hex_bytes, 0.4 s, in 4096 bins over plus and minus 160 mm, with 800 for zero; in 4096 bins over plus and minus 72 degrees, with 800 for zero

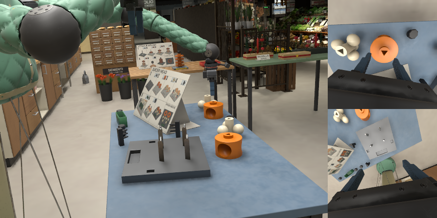R -93 35 1116, 0 100 0, -12 0 -99, 110. L 226 398 1665, 0 100 0, -12 0 -99, 62. Base. Camera 1354, -2 27 96, 100 8 0

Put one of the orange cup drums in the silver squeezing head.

80080280080080080000081F83A93E8008008006FA800800800
